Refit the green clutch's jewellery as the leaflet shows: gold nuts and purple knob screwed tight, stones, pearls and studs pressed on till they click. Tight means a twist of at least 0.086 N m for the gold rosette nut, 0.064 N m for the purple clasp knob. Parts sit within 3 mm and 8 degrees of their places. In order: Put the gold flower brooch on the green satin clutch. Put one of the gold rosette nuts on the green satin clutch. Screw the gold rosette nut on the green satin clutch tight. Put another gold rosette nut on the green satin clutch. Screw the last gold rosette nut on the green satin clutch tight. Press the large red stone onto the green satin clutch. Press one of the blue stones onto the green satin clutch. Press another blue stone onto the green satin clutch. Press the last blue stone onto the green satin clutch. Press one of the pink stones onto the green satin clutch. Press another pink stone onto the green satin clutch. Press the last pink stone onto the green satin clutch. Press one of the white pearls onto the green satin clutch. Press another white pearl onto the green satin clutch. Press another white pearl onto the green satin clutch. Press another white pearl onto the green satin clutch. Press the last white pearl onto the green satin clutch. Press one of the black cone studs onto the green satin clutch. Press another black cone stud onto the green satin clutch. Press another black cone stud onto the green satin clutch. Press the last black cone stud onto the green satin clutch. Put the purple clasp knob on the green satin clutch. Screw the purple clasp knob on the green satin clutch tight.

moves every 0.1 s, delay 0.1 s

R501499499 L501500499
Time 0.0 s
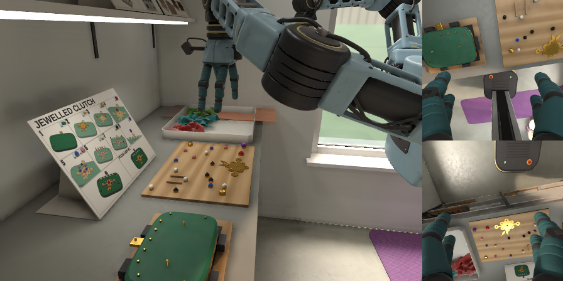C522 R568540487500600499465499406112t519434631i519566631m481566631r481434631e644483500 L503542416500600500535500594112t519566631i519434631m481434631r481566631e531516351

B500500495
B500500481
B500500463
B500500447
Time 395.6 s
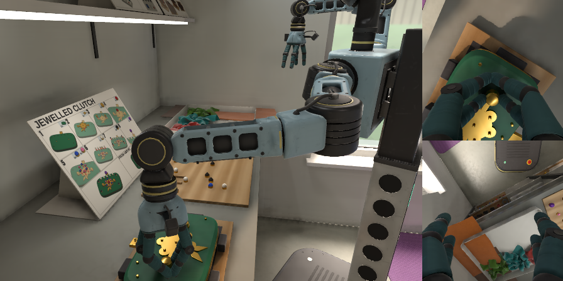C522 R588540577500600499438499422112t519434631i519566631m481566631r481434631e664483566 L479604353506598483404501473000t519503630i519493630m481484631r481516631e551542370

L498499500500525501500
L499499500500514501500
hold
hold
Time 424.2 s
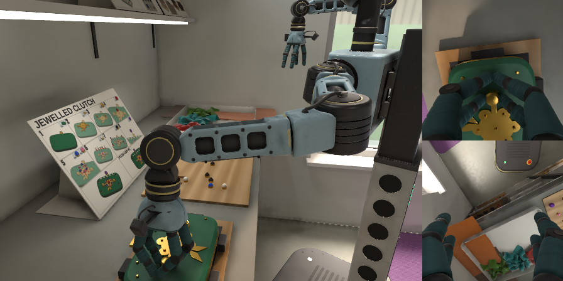C522 R588540577500600499438499422112t519434631i519566631m481566631r481434631e664483566 L476604353495598483405501531002t519510630i519491629m481482631r481517631e555541369

Lm500495500r500505500
Lm500498500
hold
Lm500501500r500499500
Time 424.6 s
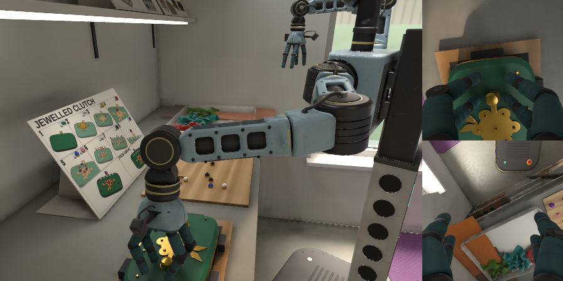C522 R588540577500600499438499422112t519434631i519566631m481566631r481434631e664483566 L476604353495598483405501531031t519524631i519477631m481476631r481524631e555541369

L502498500
L502493500
L502488500
L501487500e502502500
L501490501
L501493501
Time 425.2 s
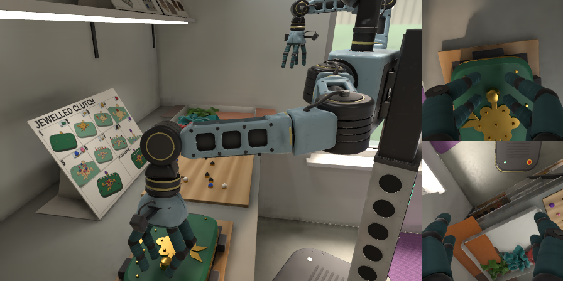C522 R588540577500600499438499422112t519434631i519566631m481566631r481434631e664483566 L476601353495598483405501531031t519524631i519476631m481476631r481523631e555541369

L501493501
L501491503
L502490504500501500500
L501490507500508501500
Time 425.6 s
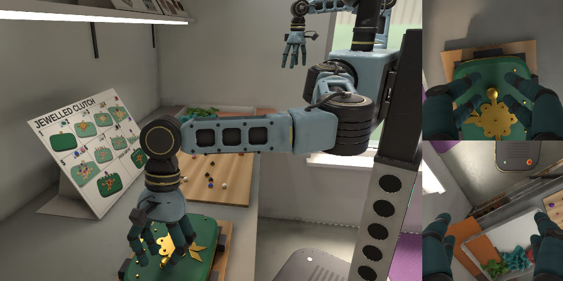C522 R588540577500600499438499422112t519434631i519566631m481566631r481434631e664483566 L476599353495598483405501531031t519524631i519476631m481477631r481523631e555541369

L501490508500515501500
L500491510500521500500
L500492511500524500500
L500494512500525500500e506502499
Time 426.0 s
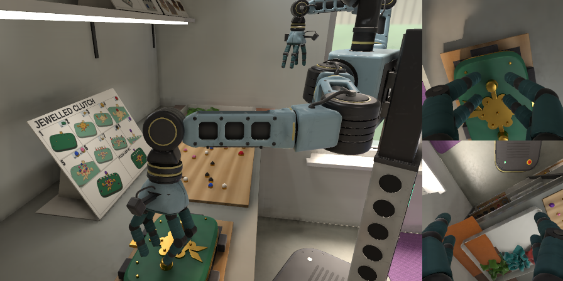C522 R588540577500600499438499422112t519434631i519566631m481566631r481434631e664483566 L476596355493598484410500543031t519524631i519476631m481477631r481523631e557540369

L501495513500525500500
L501495514500525500500
L501496514500525500500
L501496514500525500500
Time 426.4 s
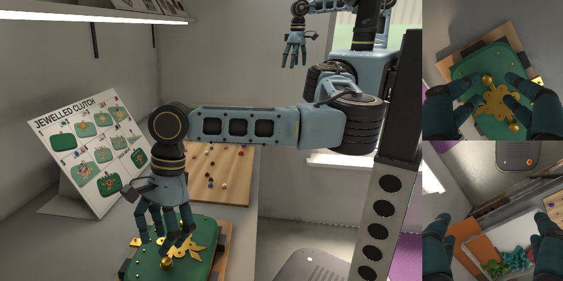C522 R588540577500600499438499422112t519434631i519566631m481566631r481434631e664483566 L476595359489598486425501566031t519524631i519476631m481477631r481523631e559541368

L502497514501525500500
L502498514501525500500e506503499
L502498514500525500500e505503499
L502498514500525500500e505504500
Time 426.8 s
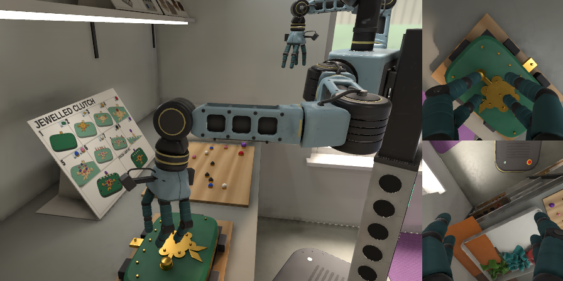C522 R588540577500600499438499422112t519434631i519566631m481566631r481434631e664483566 L476594364485598490447501585031t519524631i519476631m481477631r481523631e561540368

Re500499500 L503498515500525500500e504502500
L503498515501525500500e504502500
Re500502500 L503500515500525500500
L503498515500525500500
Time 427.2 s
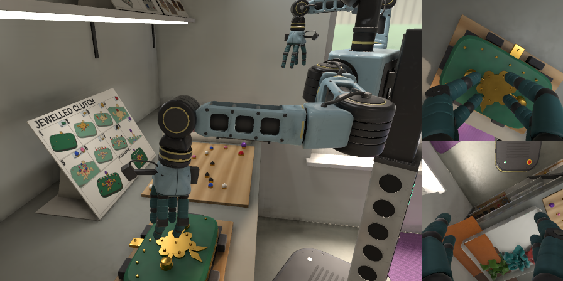C522 R588540577500600499438499422112t519434631i519566631m481566631r481434631e664483566 L476594369483598494473501596031t519524631i519476631m481477631r481523631e562541368

L503499515500525500500
L503499516501525500500
L503500515501525500500
L504500515501525500500
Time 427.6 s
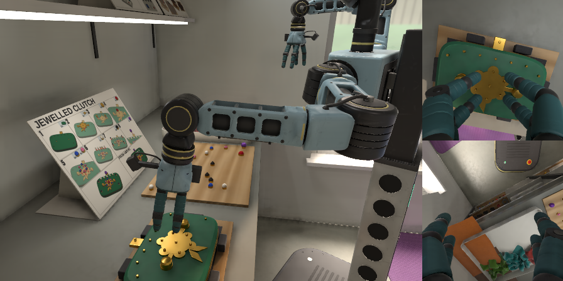C522 R588540577500600499438499422112t519434631i519566631m481566631r481434631e664484566 L477593374482598499501501600031t519524631i519476631m481477631r481523631e563542368

L504500515500525500500
L505500515500525500500
L505500515500525500500
L505501514500525500500
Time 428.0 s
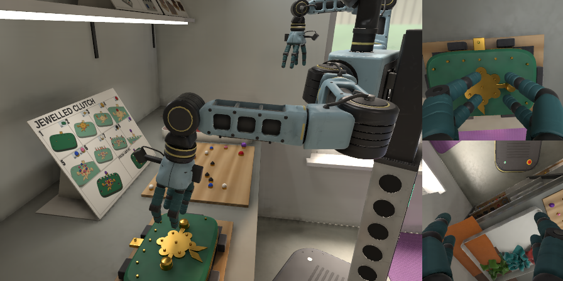C522 R588540577500600499438499422112t519434631i519566631m481566631r481434631e664484566 L478594379483598504529501596031t519524631i519476631m481477631r481523631e563542368

L505502514500525500500e500503500
L505504514500525500500e500504500
L505504514501525500500e500504500
L505505513501525500500e498503501
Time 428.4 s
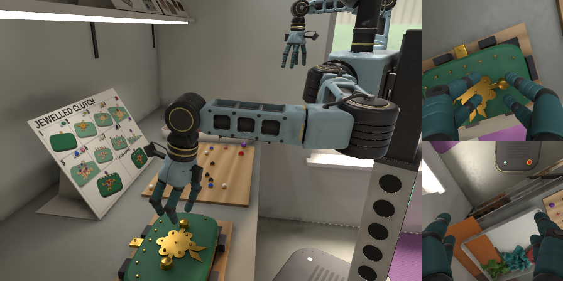C522 R588540577500600499438499422112t519434631i519566631m481566631r481434631e664484566 L479595383485598509555501584031t519524631i519476631m481477631r481523631e563542368

Re500498500 L505506512501524500500
L504507510500518500500e499501500
L504509508
L503509506
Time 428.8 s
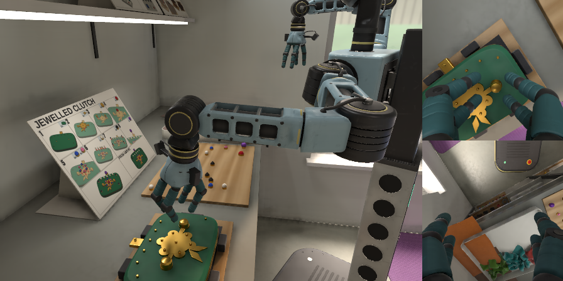C522 R588540577500600499438499422112t519434631i519566631m481566631r481434631e664484566 L481597387488598513575500567031t519524631i519476631m481477631r481523631e563544368

L502509505
L502509503
L502508502
L502506501
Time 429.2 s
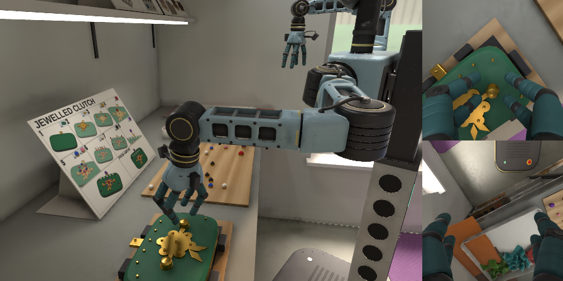C522 R588540577500600499438499422112t519434631i519566631m481566631r481434631e664485565 L481600389488598513577501564031t519524631i519476631m481477631r481523631e563543368

L501504501
hold
L501501501
hold
